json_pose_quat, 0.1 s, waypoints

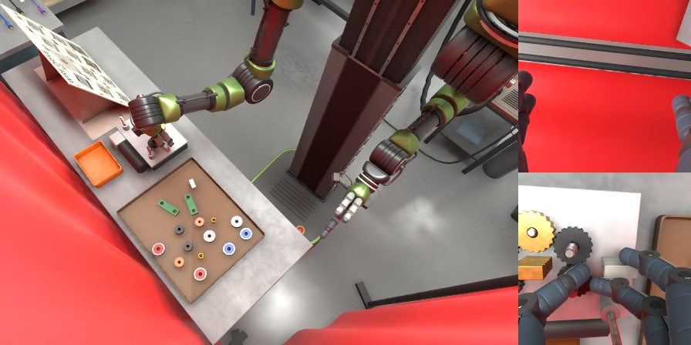R 458 -363 925, -14 12 -98, -4 99 13, 12, tips 0 -22 145, 12 22 149, -12 -7 139. L 359 217 1071, 100 0 7, 7 0 -100, 126, tips 0 75 145, 12 -74 147, -12 -74 147. Base. Camera 694 193 1857, -36 -24 -90, -66 74 7
{"right": {"position": [0.458, -0.363, 0.925], "rotation": [0.069, 0.025, -0.995, -0.062], "gripper": 0.012, "thumb": [0.000, -0.022, 0.145], "index": [0.012, 0.022, 0.149], "middle": [-0.012, -0.007, 0.139]}, "left": {"position": [0.359, 0.217, 1.071], "rotation": [0.518, -0.483, 0.480, -0.518], "gripper": 0.126, "thumb": [0.000, 0.075, 0.145], "index": [0.012, -0.074, 0.147], "middle": [-0.012, -0.074, 0.147]}, "base": [0.000, 0.000, 0.000]}

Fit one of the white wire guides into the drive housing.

{"right": {"position": [0.459, -0.365, 0.924], "rotation": [0.072, 0.024, -0.995, -0.063], "gripper": 0.035, "thumb": [0.000, -0.041, 0.147], "index": [0.012, 0.038, 0.151], "middle": [-0.012, -0.009, 0.138]}, "left": {"position": [0.359, 0.215, 1.071], "rotation": [0.516, -0.484, 0.484, -0.516]}}
